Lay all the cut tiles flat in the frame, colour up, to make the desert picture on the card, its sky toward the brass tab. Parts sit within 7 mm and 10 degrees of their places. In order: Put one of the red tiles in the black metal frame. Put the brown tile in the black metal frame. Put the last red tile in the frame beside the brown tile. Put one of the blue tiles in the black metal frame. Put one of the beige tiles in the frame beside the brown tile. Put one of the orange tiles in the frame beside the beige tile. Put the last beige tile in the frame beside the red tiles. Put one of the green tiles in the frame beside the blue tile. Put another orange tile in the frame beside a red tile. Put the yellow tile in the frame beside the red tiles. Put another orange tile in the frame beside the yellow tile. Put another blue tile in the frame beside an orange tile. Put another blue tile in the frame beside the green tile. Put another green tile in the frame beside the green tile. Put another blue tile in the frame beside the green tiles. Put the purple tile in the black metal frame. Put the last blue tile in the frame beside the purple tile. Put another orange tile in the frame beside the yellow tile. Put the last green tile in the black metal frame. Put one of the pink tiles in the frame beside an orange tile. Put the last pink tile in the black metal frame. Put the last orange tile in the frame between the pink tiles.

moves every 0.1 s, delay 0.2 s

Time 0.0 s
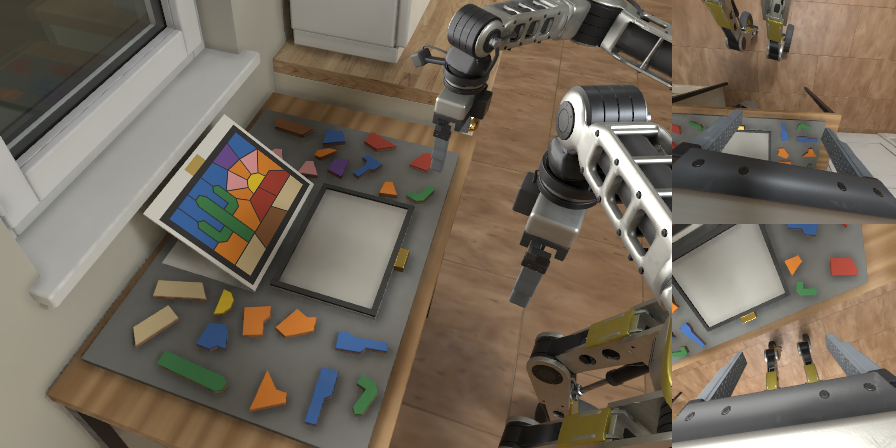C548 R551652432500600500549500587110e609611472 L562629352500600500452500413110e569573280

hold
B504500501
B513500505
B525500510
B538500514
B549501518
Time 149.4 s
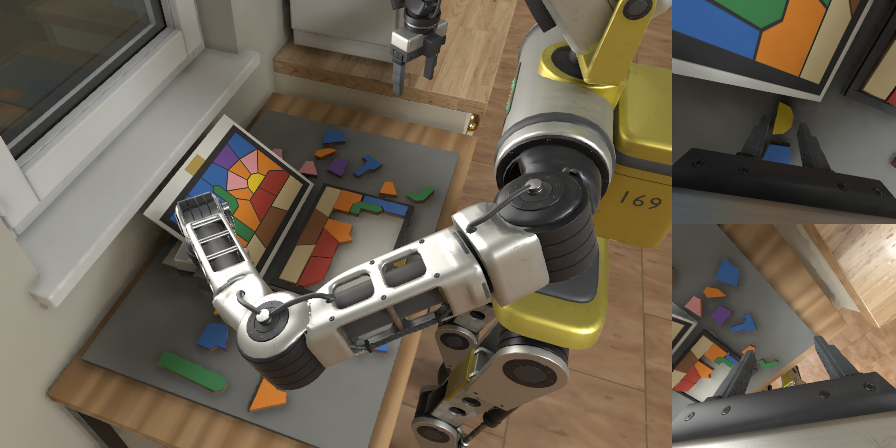C548 R541661494500600500576500565081e608604521 L452700385500600500598500480039e488629325

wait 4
L500502501500499500500
L501504501
L501506501
L500506500
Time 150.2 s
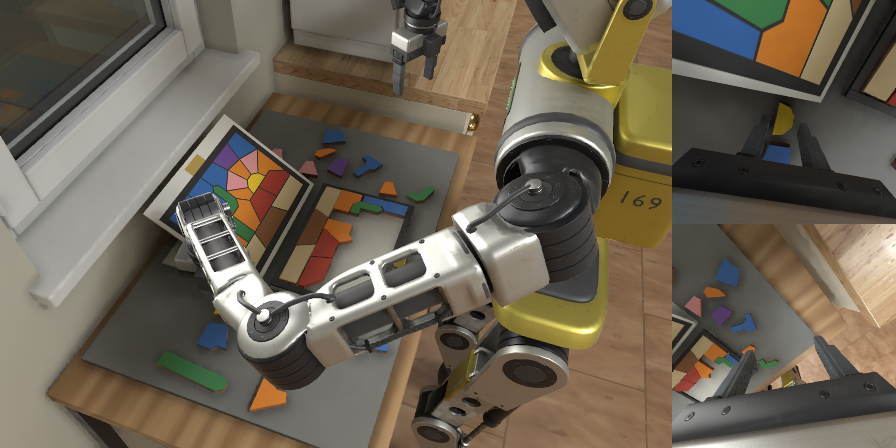C548 R541661494500600500576500565081e608604521 L452701385500600500598500481039e488629325

L500505500
L500504500
L500504500
L500503500
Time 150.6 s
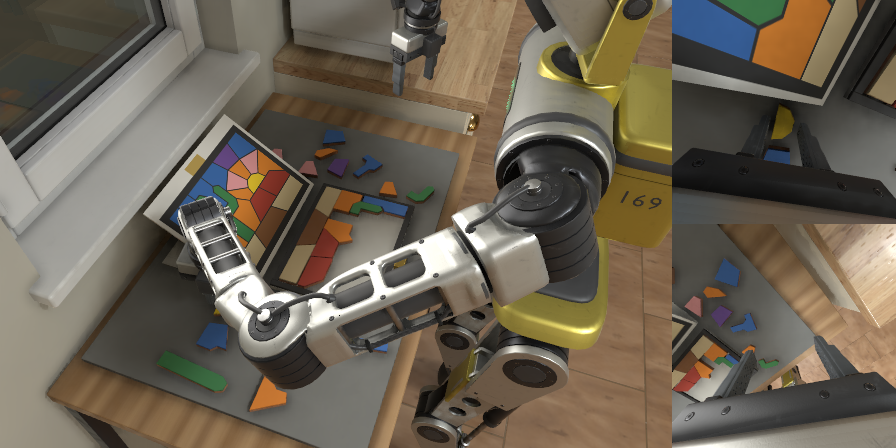C548 R541661494500600500576500565081e608604521 L452703385500600500598500481039e488630326

L500502500
hold
L500501500
L500500500500500500497
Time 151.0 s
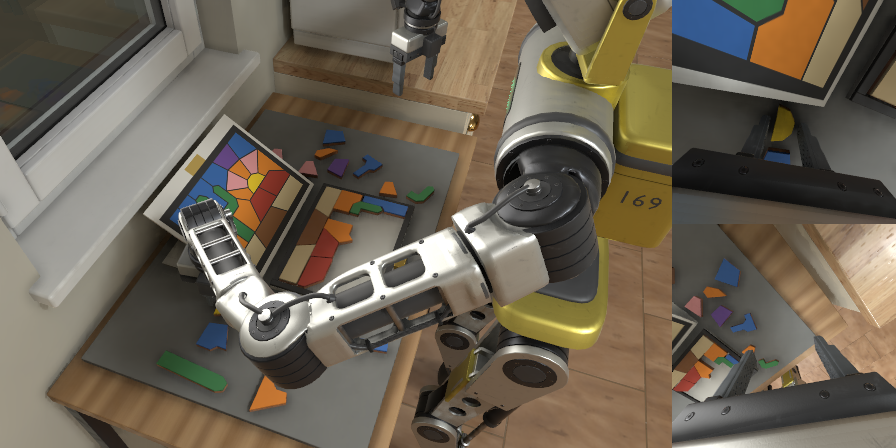C548 R541661494500600500576500565081e608604521 L452704385500600500598500481039e489631326

hold
L500500501
L500500500500500500497
L500500500
L500500500500500500497
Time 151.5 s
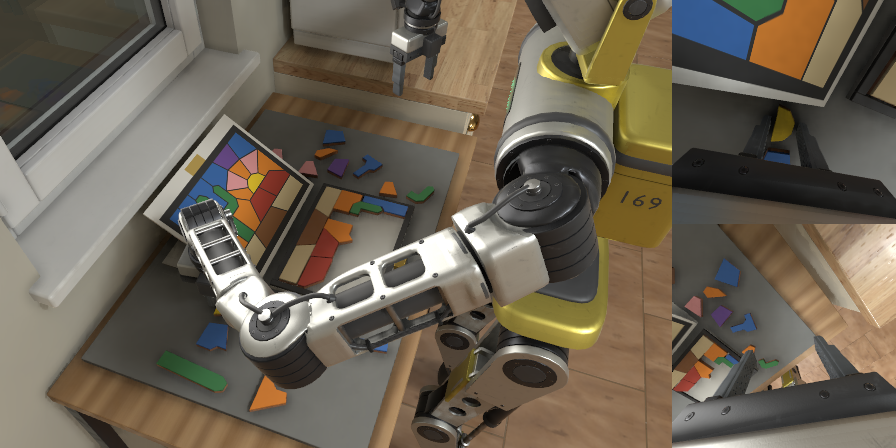C548 R541661494500600500576500565081e608604521 L452704385500600500598500481036e489631326

hold
L500500500500500500497
hold
L500500500500500500497
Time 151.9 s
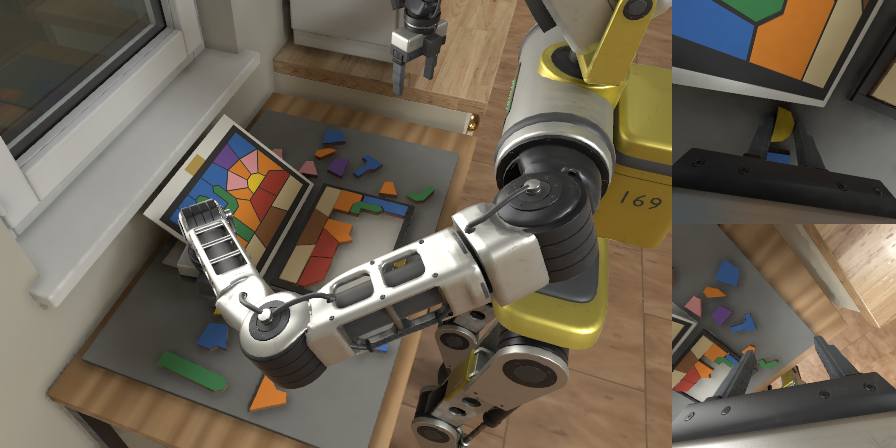C548 R541661494500600500576500565081e608604521 L452704385500600500598500481030e489631326

hold
L500500500500500500497
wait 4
L500493500
L502486499500500500497
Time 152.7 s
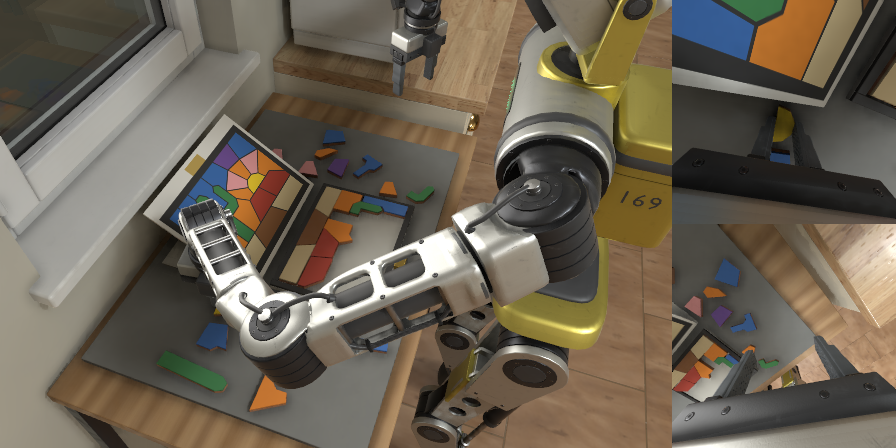C548 R541661494500600500576500565081e608604521 L452704385500600500598500481024e489631326

L511481495
L523480492500501500500
L534483495500502500500
L542487501500503500500
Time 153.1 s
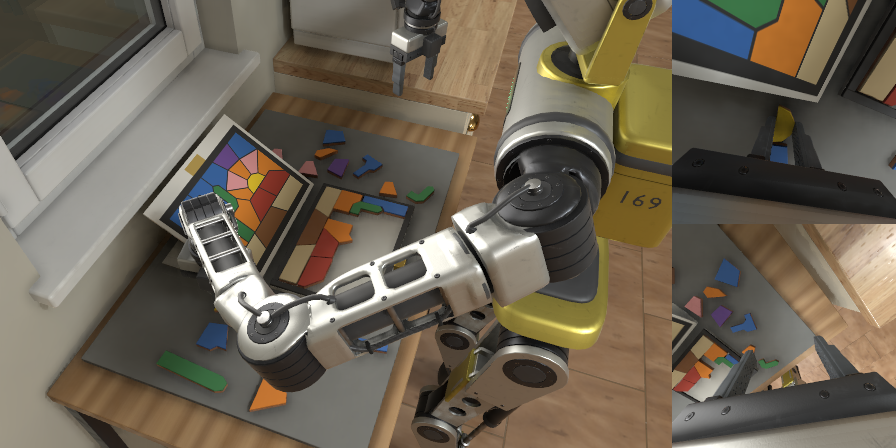C548 R541661494500600500576500565081e608604521 L454699385500600500598500481024e489629323

L545492507500504499500
L544494512500504499500
L543498517499504499500
L542500521499504500500
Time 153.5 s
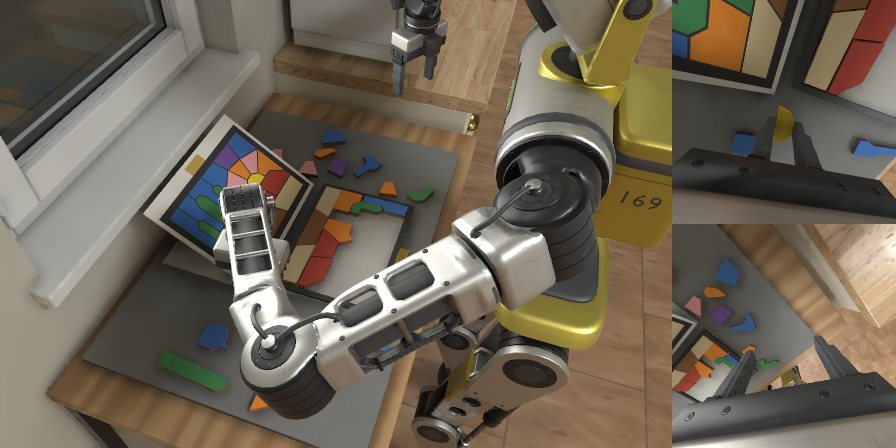C548 R541661494500600500576500565081e608604521 L471693385500600500597500477024e491627316

L540503524500504500500
L538505525500504499500
L536505526500504499500
L532505525500503500500
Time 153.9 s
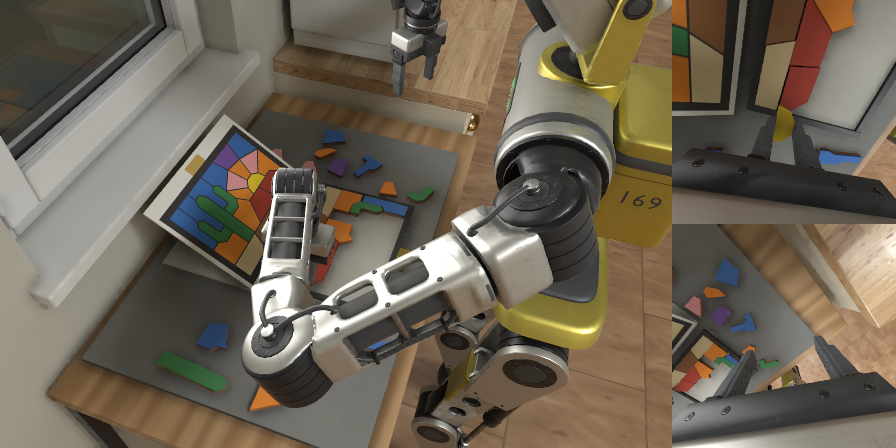C548 R541661494500600500576500565081e608604521 L488693394500600500596500471024e490631322

L524506521500502500500
L515508514
L508508508
L503506504
